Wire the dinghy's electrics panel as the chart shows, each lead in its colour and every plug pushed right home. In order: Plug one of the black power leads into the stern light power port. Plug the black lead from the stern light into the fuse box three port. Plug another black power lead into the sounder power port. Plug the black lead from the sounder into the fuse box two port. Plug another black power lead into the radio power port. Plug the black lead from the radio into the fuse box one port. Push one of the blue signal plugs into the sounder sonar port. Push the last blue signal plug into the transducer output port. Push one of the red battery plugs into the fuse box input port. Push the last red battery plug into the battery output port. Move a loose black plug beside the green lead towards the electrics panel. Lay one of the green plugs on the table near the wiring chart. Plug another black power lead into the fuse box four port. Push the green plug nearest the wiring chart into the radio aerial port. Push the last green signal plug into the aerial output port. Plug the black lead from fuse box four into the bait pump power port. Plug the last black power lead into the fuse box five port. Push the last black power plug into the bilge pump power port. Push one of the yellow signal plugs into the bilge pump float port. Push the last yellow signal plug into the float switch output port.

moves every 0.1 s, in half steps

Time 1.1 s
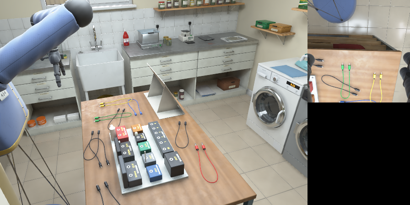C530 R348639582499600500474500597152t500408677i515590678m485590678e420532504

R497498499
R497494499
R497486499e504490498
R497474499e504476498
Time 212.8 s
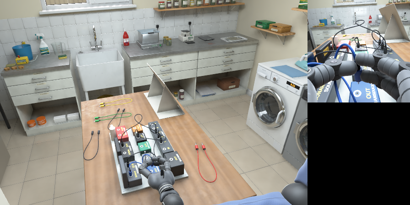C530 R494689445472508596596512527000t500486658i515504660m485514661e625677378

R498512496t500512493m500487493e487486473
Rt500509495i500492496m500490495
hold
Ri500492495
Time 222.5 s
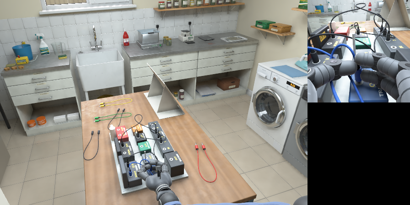C530 R492698447473520594596510526000t500486659i515503661m485514662e623671361

R504514500t500515491m500485492
R504516500497500499500
hold
hold
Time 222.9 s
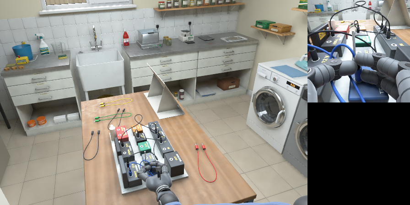C530 R492699447473521594596510525000t500486659i515503660m485514662e623670361

R503508501500498496500
R502510499501498493500
R502510499503500492500
R502512499504500494500
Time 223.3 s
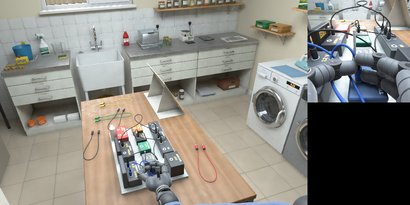C530 R491699447473521594596506526000t500486659i515503660m485514662e622670361

hold
hold
R503506501499498498500t500513492i500491493m500487492
R502500499t500505496i500501497m500494495
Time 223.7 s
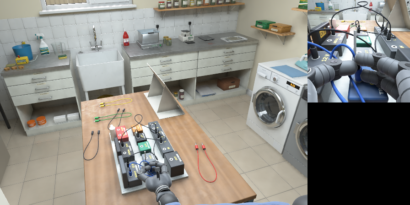C530 R491699447473521594596505527000t500486659i515503660m485514662e623671361

Rt500496499i500513500m500503498
R505498496t500493500i500514500m500505498
R508486485t500492502i500513500m500505499
R511468472t500494501i500509500
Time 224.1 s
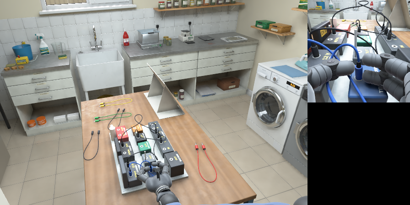C530 R491699445472521594596504527014t500481659i515516660m485518660e624671360

R515460466t500498500i500504500e502494486
R514456469i500501500e499500498
R511454477502498499500e501502506
R508450485502494499500m500499500e510510515
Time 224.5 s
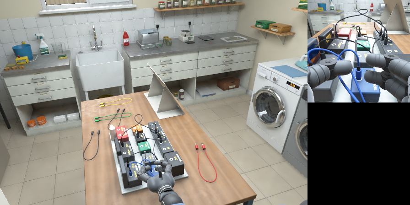C530 R494690439472521594596504528019t500479659i515520660m485520660e627671358

R503442501505482497500e536528538
R501432520511468495500e564546562
R499426534520458495500e584554577
R497422544527452496500e595554589
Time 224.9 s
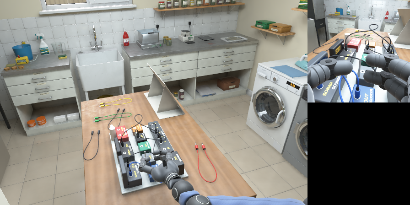C530 R493676442453516587588497548018t500479659i515520660m485519660e640680370

R499420547533452499500e599548596
R504416549541454502500e598544628
R518420547542454504500e605538647
R549428550537454502500e631528616
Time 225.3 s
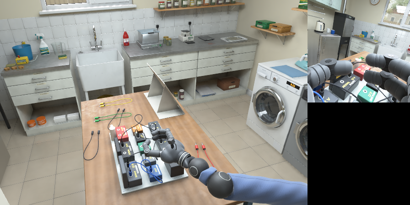C530 R493658452427496568567480571018t500479659i515520660m485519660e662690394

R576436545530454498500e641514569
R593450535519460497500e634504537
R598466528511466495500e627498554
R591480531509468491500e618490605
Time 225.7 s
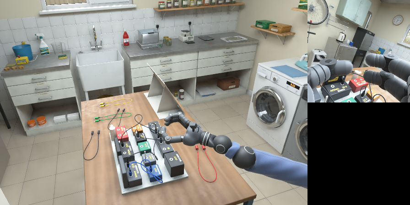C530 R511647460410491543543467584018t500479659i515520660m485519660e690691404

R581494543510470488500e612480639
R577502552511472486500e601474620
R570516566513472480500e592464629
R562532577515472475500e587444669
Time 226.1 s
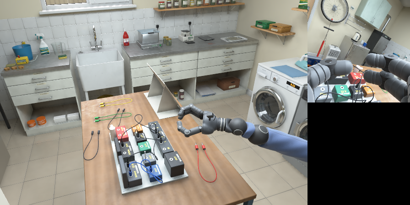C530 R527648470403500523521456587018t500479659i515520660m485519660e713686430

R554544587515474472500e579424697
R548552593518472469500e565406704
R540558587524472462500e544392699
R535558572527472455500
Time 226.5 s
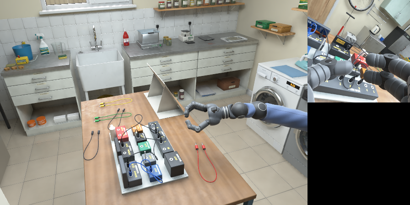C530 R537661489403522505492442581018t500479659i515520660m485519660e728667470

R531556554530474452500
R525550532530476452500e471408632
R520542517530478452500e446430604
R516536510528480453500e434422606
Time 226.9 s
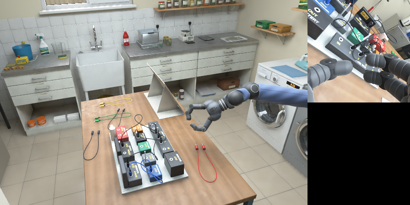C530 R543673497416554497456435562018t500479659i515520660m485519660e725648499

R514534506526480454500
R513534505523480455500
R513532505521478456500
R513530503519478457500
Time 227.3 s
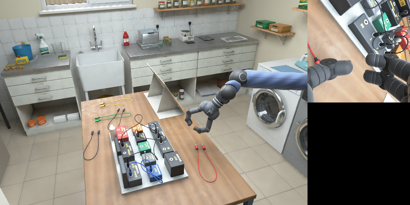C530 R547682499437578497429444542018t500479659i515520660m485519660e709628521

R513530503517476458500
R512530501515474457500
R514530502514474455500
R515530504511472454500e363402543
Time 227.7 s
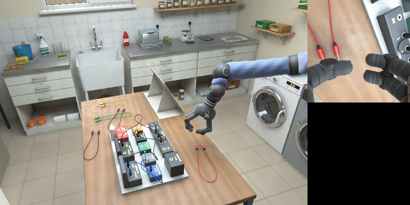C530 R551690500464593498408466520018t500479659i515520660m485519660e685608535

R515530504509472455500
R515528504508472456500e360408519
R513522505505476464500e377402513
R511512504503484474500e401410506
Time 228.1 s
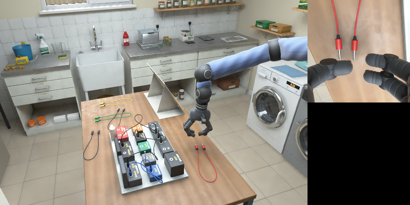C530 R555698501494600499400494499018t500479659i515520660m485519660e658588540

R509504500500492487500e445448502
Re484486499
hold
R502496499500500500500
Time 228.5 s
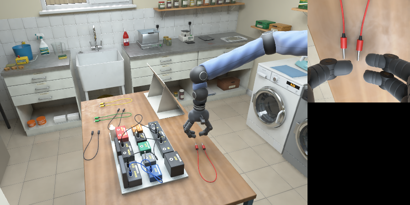C530 R556699501500600499400500496018t500479659i515520660m485519660e652582541

R501504493t500496500i500504500m500504500
R497522481500504500500
R497540470500508500500t500497500i500503500m500504500
R497546466500508500500
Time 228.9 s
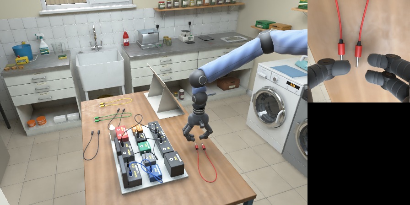C530 R555704498501600500400501499025t500475659i515523660m485522660e647580540

R498546468501506502500
R500534478499504503500
R503524487
R505520497498502501500e491502495
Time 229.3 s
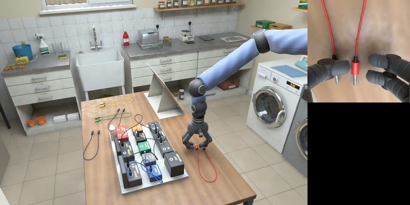C530 R554713493500600500400500502025t500475659i515523660m485523660e640579538

R502516499
R495510498
R487504497
R484502499
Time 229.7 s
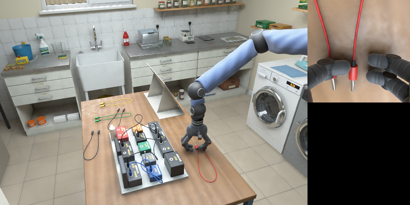C530 R552716493500600500400500503026t500475659i515523660m485523660e637579537

R485506501
R487512500
R493516499e495520494
hold
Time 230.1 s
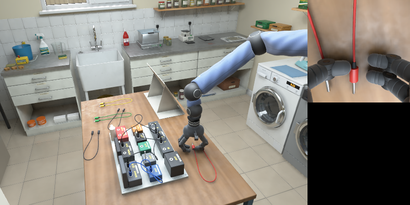C530 R549717493502600499400502503024t500477657i515523660m485523660e634581536

R503508501
R505506502t500498502
hold
hold
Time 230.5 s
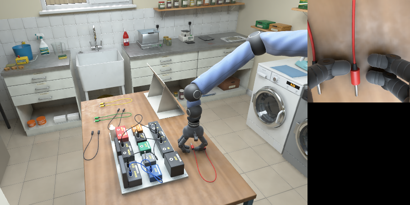C530 R549718493501600499400501503024t500476658i515523659m485523659e634581536

hold
R503500501i500501501
R502500504m500501501
R502500504t500498501
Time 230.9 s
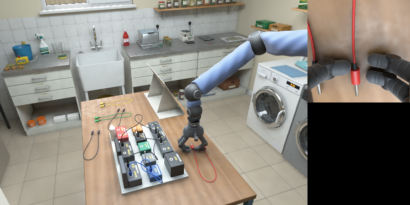C530 R548718493500600499400500503025t500476658i515523660m485523659e634581536

hold
hold
R504494503500496500500
R505490502500492500500i500501502m500501502
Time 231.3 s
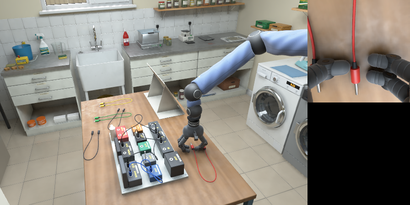C530 R548718494500600499400500501027t500474659i515523660m485524660e634580536

R504494500i500501501m500501501
R504502498t500501500i500500499m500499500
R504504498i500499499m500499499
hold
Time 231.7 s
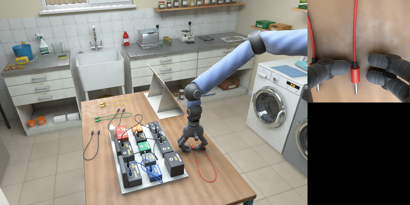C530 R548718494500600499400500499026t500475659i515523660m485523660e634580536

Rt500501500
hold
Rt500504500i500496500m500496500
hold
Rt500504500i500496500m500496500
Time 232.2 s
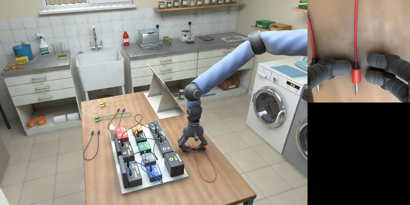C530 R548718494500600499400500499021t500477658i515521659m485521659e634580536

Rt500503501i500496501m500496501
Rt500503501i500496501m500496501
Ri500496501m500496501
Rt500504500i500495500m500495500
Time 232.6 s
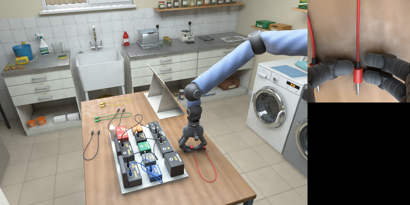C530 R548718493500600499400500499014t500480659i515517660m485517660e634580536

Rt500499500i500495500m500501500
Ri500495500m500501500
Ri500495500
Ri500495500
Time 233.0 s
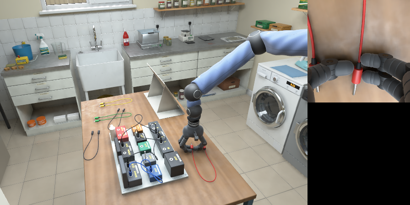C530 R548718493500600499400500499011t500480658i515511660m485516659e634580536

hold
Ri500496501
Ri500496501
Ri500495500
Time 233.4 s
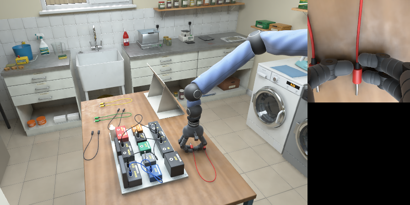C530 R548718493500600499400500499010t500480658i515508660m485516660e634580536

Ri500495500
Rt500506498i500497498m500496499
Rt500511495i500494496m500492497
Rt500516493i500491494m500489495
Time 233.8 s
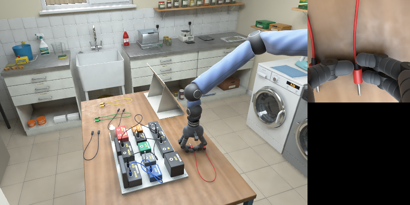C530 R548718493500600499400500499007t500481658i515505659m485516659e634580536

Rt500514493m500489495
Rt500513493i500490494
Rt500513493m500488495
hold
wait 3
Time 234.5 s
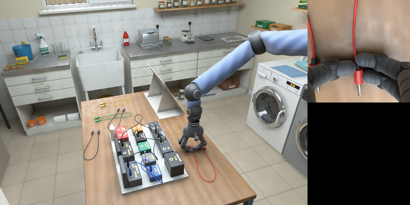C530 R548718493500600499400500499004t500484658i515504659m485516659e634580536

R504488500
R505478502
R503464501i500491496m500488495
R504452498t500509495i500494497m500490496
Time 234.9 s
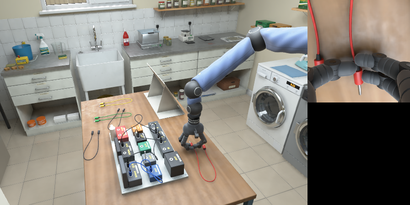C530 R548713494500600499400500499001t500485658i515502658m485515660e634576537

R503446496t500506498i500496499m500493498
R502446495501502502500
R496448495495508509500t500508496i500495497m500491496
R494452496490516516500t500510495i500493496m500489495
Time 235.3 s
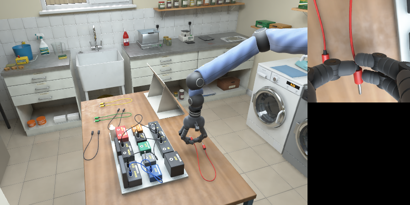C530 R547702493495600497400495504002t500485658i515503659m485515661e641578539

R492454497488522521500t500512493i500492495m500488494e592560511
R488454495485528528500t500513492i500491494m500487493e597554506
R483456493481530529500t500514492i500490494m500486493
R483458493479532530500
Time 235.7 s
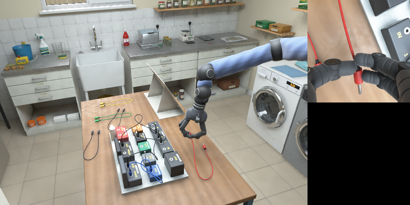C530 R543692492474596488406478526001t500485659i515502659m485515661e663591540

R478464491474536533500e608562489
R472468489467536536500e609560482
R467472487461538539500e614590464
R463476487457536539500
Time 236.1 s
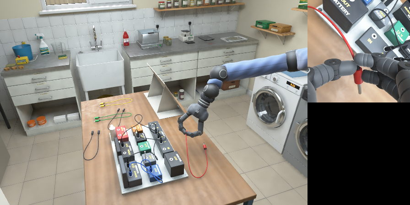C530 R536686490446581477425466558001t500485659i515502659m485515661e686606536

R459480484452536539500e591608440
R453486481446534540500e575602434
R447490479440532541500e560626413
R440492478435528541500e535642394
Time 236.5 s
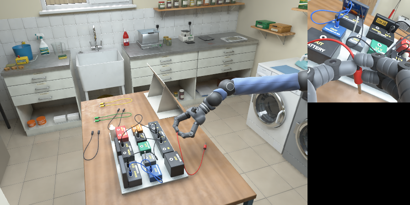C530 R524682487420550466452480585000t500485659i515501659m485515661e702629522

R432494475431524541500e504610413
R432498475436518538500e479574439
R446508480453510527500e468568444
R458520483469506519500e466564443
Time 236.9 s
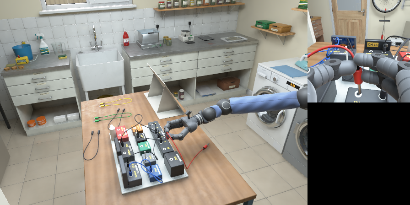C530 R511682484409516462463507593000t500485659i515501659m485515661e699648507

R474530484
R485528487
R495514494t500510494i500494497m500490496
Rt500507496i500497498m500492497
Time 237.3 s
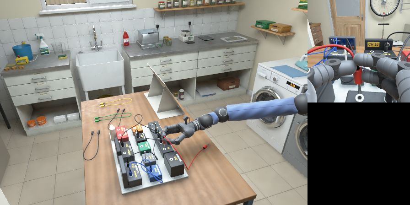C530 R508687482408512463464509593001t500485659i515501659m485515661e695654502

hold
hold
Ri500496498
hold
R504504500496500500500
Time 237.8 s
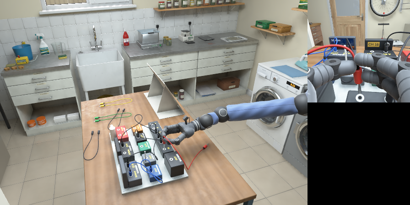C530 R508687482408512463464509593001t500485659i515502659m485515661e695654501

R508510503489500501500
R505512502
R500510500496500502500
R497508499
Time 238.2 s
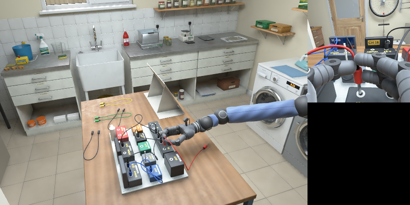C530 R508690483408509462464514592001t500485659i515502660m485515661e695656499

R500506500499502498500
R502506499
R504508498501500497500
R504508498
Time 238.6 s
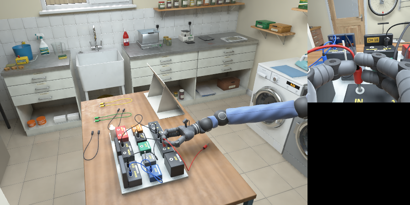C530 R508692483408510463464515592001t500485659i515502660m485515661e695656499

R502506499
R502504499
Rt500509495i500495497m500491496
Rt500511494i500493496m500490495
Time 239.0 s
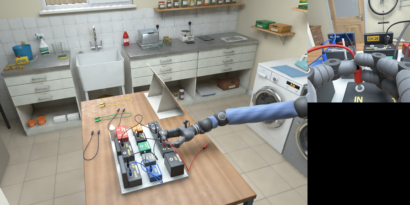C530 R508693483408511463464514592001t500485659i515502660m485515661e694656498

Rt500512493m500488494
R502502499t500514492i500491495m500487493
R502506499t500515491i500490494m500486493
R501512497502500499500
